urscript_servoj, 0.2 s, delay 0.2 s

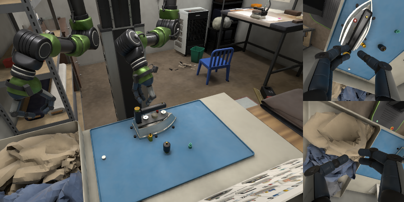R joints 27 -10 121 -23 -78 -145, 381 -423 1023, 0 0 -100, -44 90 0, 21, tips 0 -19 129, 12 18 131, -12 19 131. L joints -50 0 103 -38 -90 -110, 386 -44 974, 0 0 -100, 91 41 0, 17, tips 0 18 144, 12 -18 146, -12 -15 145. Torso joints 793. Base. Camera 975 -220 1419, -76 27 -59, 36 93 -4
servoj([0.4749, -0.1829, 2.1194, -0.4011, -1.3605, -2.5370]) # right
rq_move(213) # right
set_thumb([0.000, -0.019, 0.129]) # right
set_index([0.012, 0.018, 0.131]) # right
set_middle([-0.012, 0.019, 0.131]) # right
servoj([-0.8809, -0.0046, 1.7950, -0.6644, -1.5688, -1.9134]) # left
rq_move(220) # left
set_thumb([0.000, 0.018, 0.144]) # left
set_index([0.012, -0.018, 0.146]) # left
set_middle([-0.012, -0.015, 0.145]) # left
set_torso([0.793])
set_base([0.000, 0.000, 0.0000])

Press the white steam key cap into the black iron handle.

servoj([0.3924, -0.1919, 2.0801, -0.4176, -1.3263, -2.4970]) # right
set_thumb([0.000, -0.020, 0.129]) # right
set_middle([-0.012, 0.018, 0.131]) # right
servoj([-0.6653, -0.1230, 1.9421, -0.6851, -1.6393, -1.8775]) # left
rq_move(205) # left
set_thumb([0.000, 0.022, 0.145]) # left
set_index([0.012, -0.020, 0.146]) # left
set_middle([-0.012, -0.020, 0.146]) # left
set_base([0.000, 0.000, -0.0003])
